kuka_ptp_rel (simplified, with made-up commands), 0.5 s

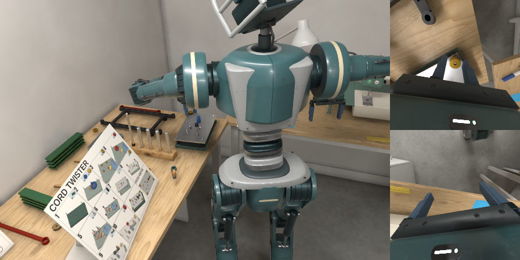R joints 65 88 -92 135 -110 72 -130, 274 -332 111, 0 0 -100, 0 100 0, 110. L joints 56 44 -69 87 67 -85 -110, 490 250 62, 0 -1 -100, 50 -87 1, 36. Torso joints 446. Base. Camera -903 210 869, 84 2 -55, -3 -100 -7

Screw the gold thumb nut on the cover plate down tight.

L: PTP_REL {A1 -2.64, A2 -0.86, A3 4.08, A4 -0.03, A5 -2.19, A6 -2.04, A7 32.64}
